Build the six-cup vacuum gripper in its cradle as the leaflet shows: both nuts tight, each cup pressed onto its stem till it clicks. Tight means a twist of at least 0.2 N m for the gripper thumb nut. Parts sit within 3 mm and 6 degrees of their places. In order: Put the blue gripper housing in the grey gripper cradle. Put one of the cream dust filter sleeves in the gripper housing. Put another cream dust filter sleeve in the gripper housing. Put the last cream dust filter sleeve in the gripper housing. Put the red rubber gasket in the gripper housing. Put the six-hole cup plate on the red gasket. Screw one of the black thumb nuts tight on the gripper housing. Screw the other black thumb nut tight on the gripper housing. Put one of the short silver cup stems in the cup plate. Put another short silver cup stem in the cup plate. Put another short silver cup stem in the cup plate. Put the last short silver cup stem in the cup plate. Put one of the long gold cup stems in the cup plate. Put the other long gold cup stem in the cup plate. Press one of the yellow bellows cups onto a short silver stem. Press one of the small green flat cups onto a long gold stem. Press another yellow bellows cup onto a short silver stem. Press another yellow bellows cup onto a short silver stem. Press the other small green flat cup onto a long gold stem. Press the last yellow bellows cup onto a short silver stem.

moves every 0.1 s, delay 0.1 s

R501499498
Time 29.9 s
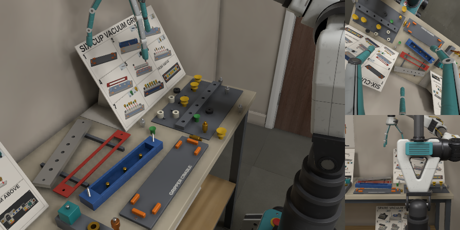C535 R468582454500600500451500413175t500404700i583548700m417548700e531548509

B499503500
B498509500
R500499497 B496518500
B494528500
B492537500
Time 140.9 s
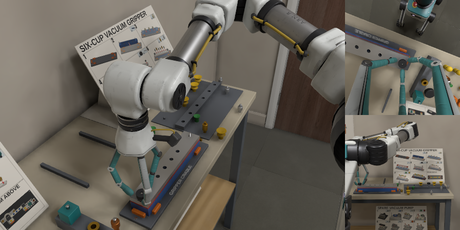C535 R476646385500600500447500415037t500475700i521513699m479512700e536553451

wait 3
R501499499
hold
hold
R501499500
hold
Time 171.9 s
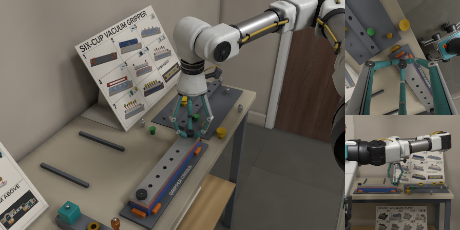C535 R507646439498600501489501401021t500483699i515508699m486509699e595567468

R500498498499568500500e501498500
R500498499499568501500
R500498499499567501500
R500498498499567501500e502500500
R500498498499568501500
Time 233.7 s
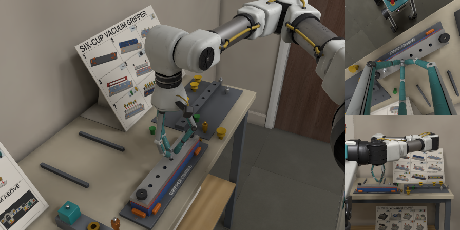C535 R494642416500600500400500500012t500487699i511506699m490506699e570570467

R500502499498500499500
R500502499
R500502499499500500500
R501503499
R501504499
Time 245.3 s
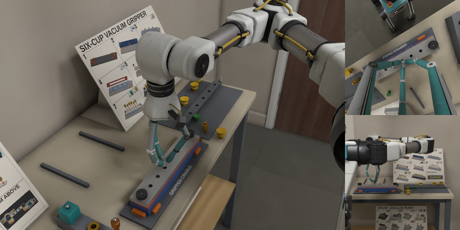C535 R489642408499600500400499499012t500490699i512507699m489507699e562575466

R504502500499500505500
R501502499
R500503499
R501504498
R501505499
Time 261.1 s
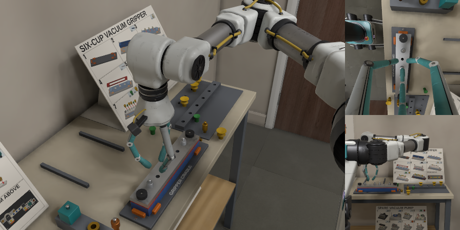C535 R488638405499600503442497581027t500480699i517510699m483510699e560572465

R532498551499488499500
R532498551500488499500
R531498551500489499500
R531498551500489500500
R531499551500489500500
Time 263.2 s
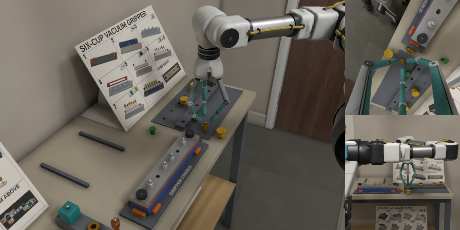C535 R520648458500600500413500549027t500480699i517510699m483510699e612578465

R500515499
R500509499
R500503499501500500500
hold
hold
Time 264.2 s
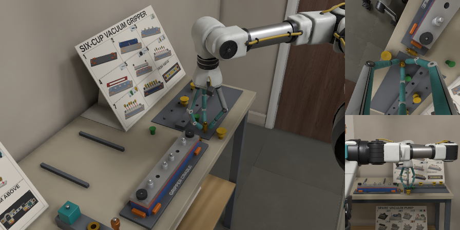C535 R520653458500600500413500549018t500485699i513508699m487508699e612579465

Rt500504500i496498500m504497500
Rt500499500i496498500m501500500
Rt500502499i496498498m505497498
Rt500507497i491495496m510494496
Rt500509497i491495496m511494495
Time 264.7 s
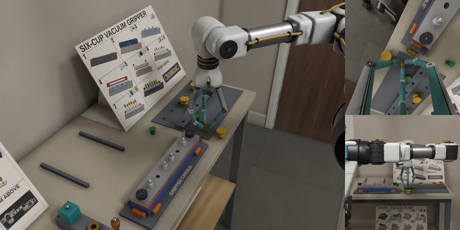C535 R520653458500600500413500549013t500486699i510506699m489506700e612579465

Rt500507498i494496498m508495497
hold
R501497498
R501488498i493496497
R500476498e501492500
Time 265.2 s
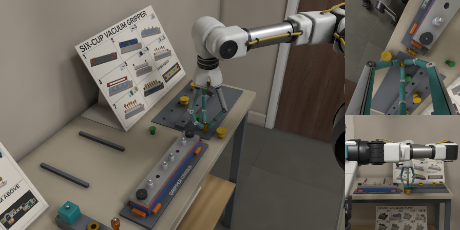C535 R520653458500600500413500549013t500487699i511506699m489507699e612579465

R497462495
R494453489
R486455476
R479463463
R473476453
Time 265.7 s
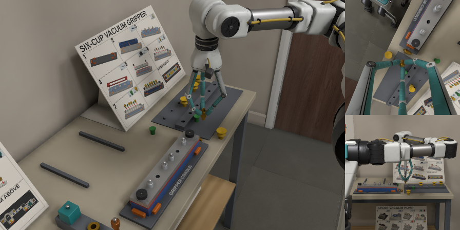C535 R517636453500600500413499549013t500487699i510506699m489507699e608575466

R470487448e457493506
R469494447m508494497e454493504
R469497446e452494502
R469497446e449495499
R469498445e448497497
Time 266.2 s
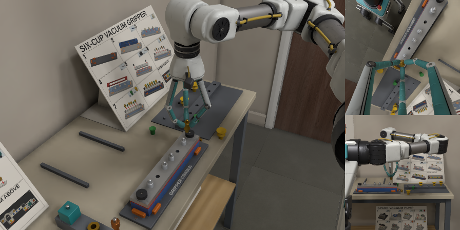C535 R502632428500600501413500549013t500487699i510506699m489506699e582571468

R469498445e446496493
R469499445e447496491
R470504448
R474510453
R482517467
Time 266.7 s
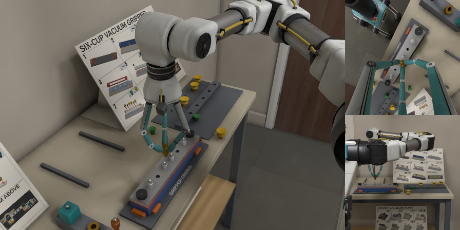C535 R488633405501600501413500549013t500487699i510506699m489506699e556570464

R491520482499499501500
R497516493i494495498m507493497
R500509498
R500503499
R501501499
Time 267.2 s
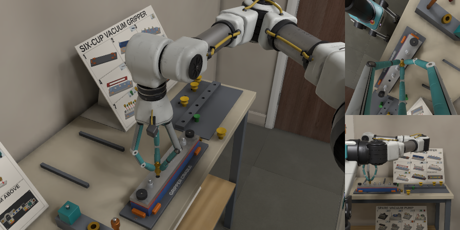C535 R485639401500600500413500549013t500486699i510506699m489506699e552573462

hold
hold
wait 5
R500500498
R499501498
R499502498499500500500
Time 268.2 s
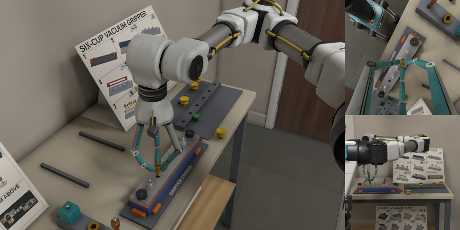C535 R485640401500600500413500549013t500486699i510506699m489506699e553573462

R499501499
hold
R500500499
R500501499
R501503499
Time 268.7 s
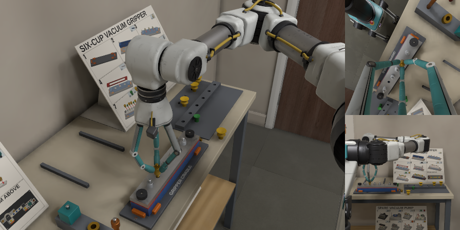C535 R485641401500600499413500549013t500486699i510506699m489506699e553574463

R501503499
R501504499
R500504499
R500504498
R500503498
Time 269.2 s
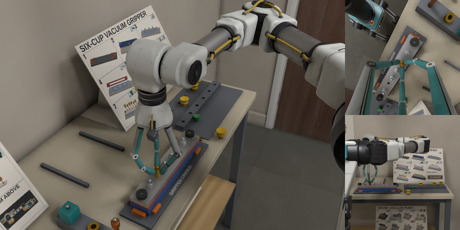C535 R485643401500600499413500549013t500486699i510506699m489506699e553575463

hold
hold
Rm509494496
hold
hold
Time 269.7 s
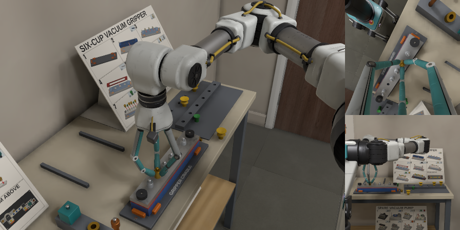C535 R485644401500600499413500549013t500486699i510505699m489506699e553576463

Rt500503499i497498499m504497498
Rt500501500i499500500m500500501
Rt500499500i501501500m499500500
Rt500498500i502501500m499501500
Rt500498500i502501500m498501500
Rt500497500i503501500m498501500
Rt500497500i504502500m496502500
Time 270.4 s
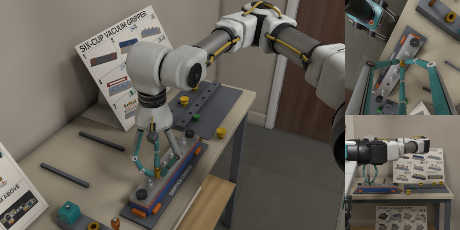C535 R485644401500600499413500549019t500483699i513507699m486507700e553576463

Ri504502500m497502500
Ri503502500
Rt500499500m499501500
R501494499
R501484500
R505474508
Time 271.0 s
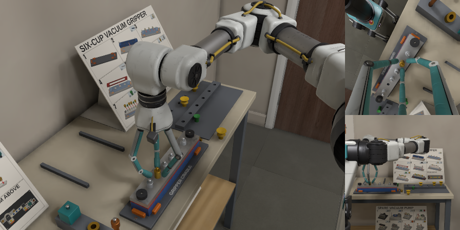C535 R485644401500600499413500549027t500481699i517510699m483509700e553576463

R512469521e526483508
R520472535
R525479545
R528487550501500499500
R528491552
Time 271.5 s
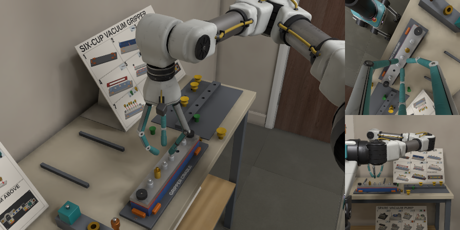C535 R491633412499600499413500549027t500480699i517510699m483510700e565570466

R528492551
R527494549
R524497543
R518500533
R512503520
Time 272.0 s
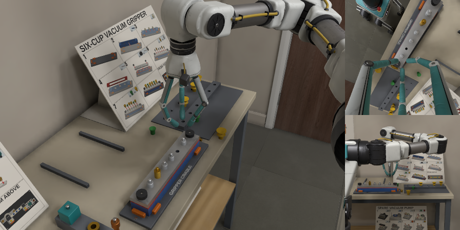C535 R504630436500600499413500549027t500480699i517510699m483510700e590572468

R506504509
R502503502501500500500
R500501499
R500500498
hold
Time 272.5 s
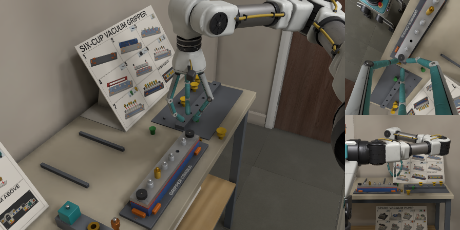C535 R506632440500600500413500549027t500480699i517510699m483510700e592573468

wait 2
Rt500506499i504503500m497502500
Rt500508498
Rt500508498i504503500m496502500
Rt500507498i505502500m496502500
Rt500507497i505502500m496503500
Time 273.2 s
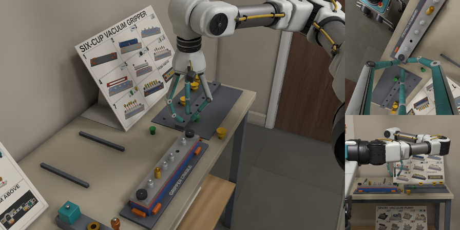C535 R506632440500600500413500549027t500488697i521512699m480511700e592573468

Rt500507497i505503500m496503500
Rt500507497i505503500m496503500
Rt500507497i505503500m496502500
Rt500507497i505503500m496502500
Rt500507497i504502500m496502500
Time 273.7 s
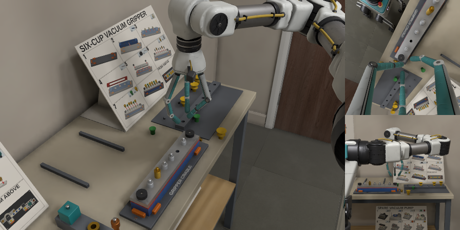C535 R506632440500600500413500549031t500500692i530517699m473516700e592573468

Rt500507497m496502500
Rt500507497i501501500m496502500
Rt500507496
R501499499t500507496
R502498501500502500500t500507496
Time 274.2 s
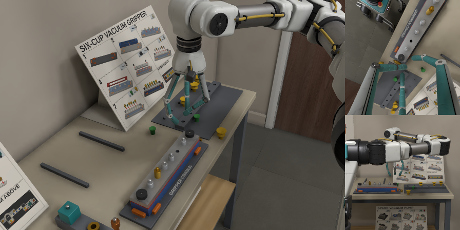C535 R506632440500600500413500549045t500512687i532519699m467519700e592573468

R504498504500507499500t500507496
R505502506499518498500t500506496e505498499
R504507506498529497500t500506496
R504512506497536497500t500506496
R504514506497539497500t500506496
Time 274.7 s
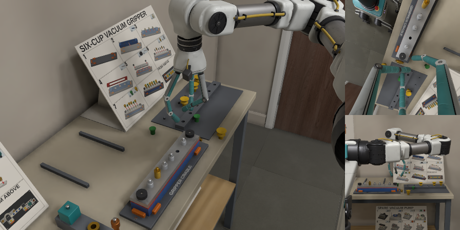C535 R508633442502600498427503569052t500522680i532519699m467519700e594573468

R505514506496539497500t500506496
R504514505496539498500t500506495
R505514505495540499500t500506495
R505514505495540499500t500506495
R505514505495540500500t500506495
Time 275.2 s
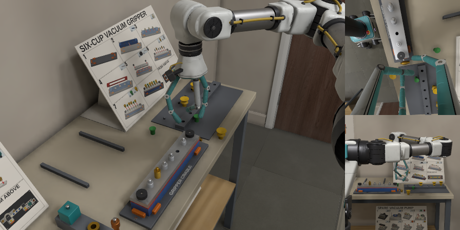C535 R509640445503599490474510596058t500531674i532519699m467519700e597575468

R505514505495539500500t500505495
R505514505496539501500t500505495
R505514504496537501500t500505495
R504515503497528501500t500505495
R503514500498517501500t500505495
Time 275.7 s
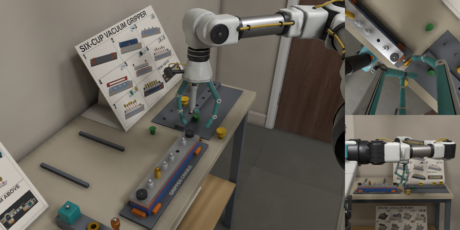C535 R511647447493598483538518591065t500541665i532519699m467519700e608578466

R502509499499508501500t500504496
R501504499t500504497
Rt500504497
Rt500504497
Rt500504497
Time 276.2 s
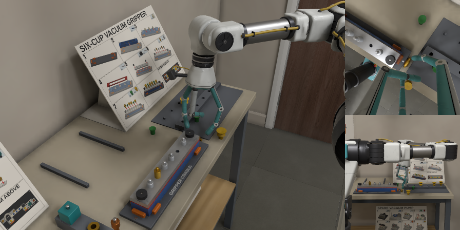C535 R511651447490598482548520586069t500547659i532519699m467519700e610578466

Rt500504497
Rt500503497
Rt500502498
hold
hold
R499508498
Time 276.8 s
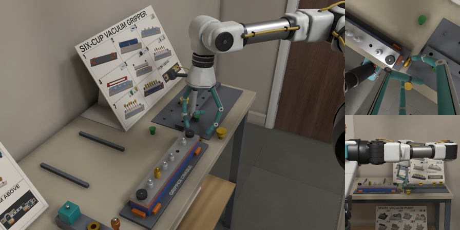C535 R511651447490598482548520586073t500553654i532519699m467519700e610578466

R499517498501501500500
R499520497
R499516497
R500509498e500500500
Re501497500
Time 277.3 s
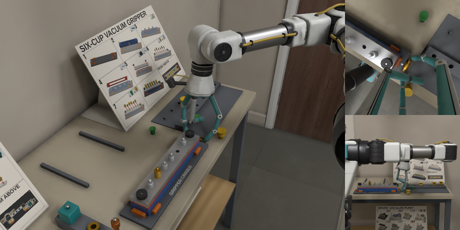C535 R511658447491598483548519585073t500553654i532519699m467519700e609580466

hold
hold
hold
Ri493496500m507496500
Rm508496500
Ri493496500m508496500
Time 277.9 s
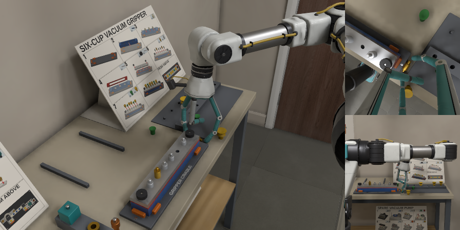C535 R511658447490598483548519585068t500553654i529517700m470517700e609579466

Ri493496500m508496499
Ri493496500m508495499
Rm508496499
hold
Rm507498499
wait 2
R500487498
R499474499500497500500
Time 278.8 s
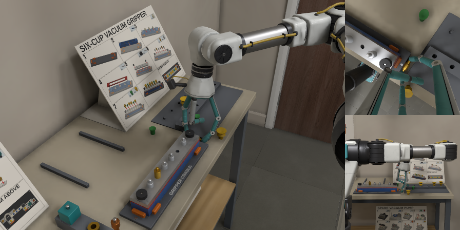C535 R511657447490598483548519585062t500553654i526514701m475514700e609579466

R495463497502485499500
R489461495503471499500
R476469488505461498500
R464481482505458499500
R457491478506457499500e436496504
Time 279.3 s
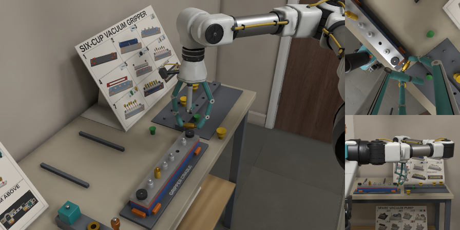C535 R504644444498599486509514599061t500553654i526513701m475513700e596576468

R454496477506457500500e439496501
R455497476506457501500
R456499476505457502500
R456502477505457503500
R459508478504458504500
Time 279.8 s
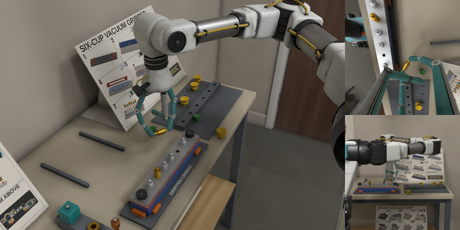C535 R484644435504600495445506583061t500553654i526513701m475513700e568576467

R470520483504460504500e471509493
R483531490503464504500e486513496
R494533496502475503500
R499526498
R501515499
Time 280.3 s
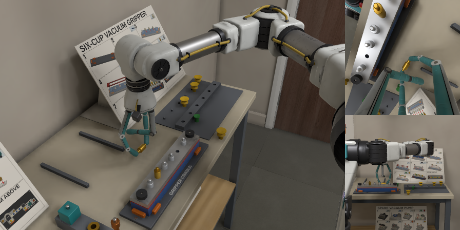C535 R475654432501600500413501550061t500553654i526513701m475513700e560579465

hold
hold
hold
R500499498
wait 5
R500499500
R499500501499501501500
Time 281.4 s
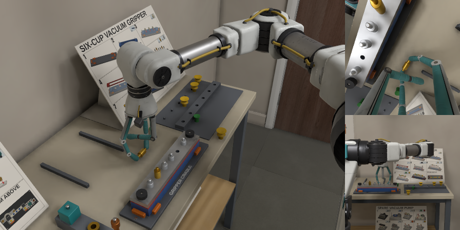C535 R475657432500600500413500549061t500553654i526513701m475513700e561581465

R500501500
R500501500
R500501499500500500500
hold
hold
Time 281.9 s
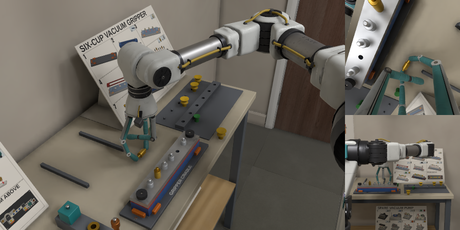C535 R475658432500600499413500550061t500553654i526513701m475513700e561582465

hold
Ri507504500m493504500
hold
Ri508504500m492504500
Ri504503500m494504500
Ri501502499m498502499
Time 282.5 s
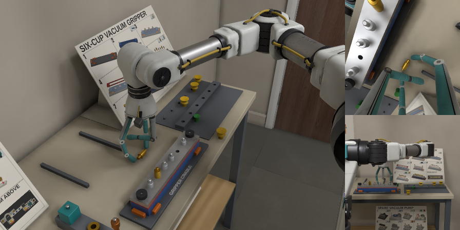C535 R475658432500600499413500550072t500553654i533517701m468517700e561582465

Rm500501499
Ri499501499
Rm501500500
hold
hold
R501487499
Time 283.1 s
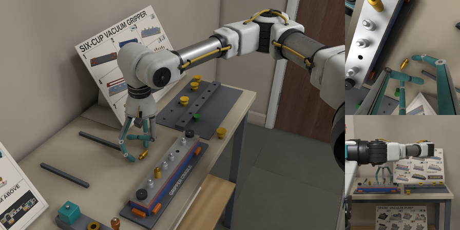C535 R475658432500600499413500550073t500553654i533519700m467519700e561582465

R501473499
R500456498
R501449498
R500460498e497482499
hold
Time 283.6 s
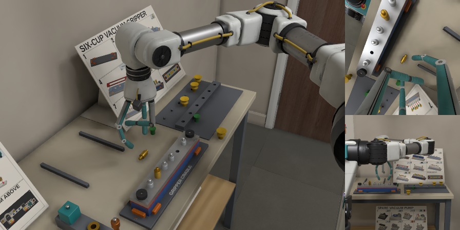C535 R475644432499600499413500550073t500553654i533519700m467519700e561577465

hold
hold
hold
Ri493496500m507496500
hold
Ri493496500m507496500
